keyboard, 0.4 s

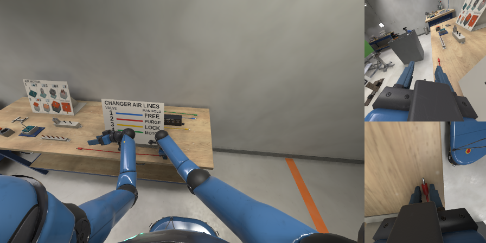R -116 790 420, 0 100 0, -9 0 -100, 24. L -529 621 432, -97 22 -2, 10 50 86, 55. Base. Camera 802, 0 73 69, 100 0 0

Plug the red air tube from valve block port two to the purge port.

R> x24
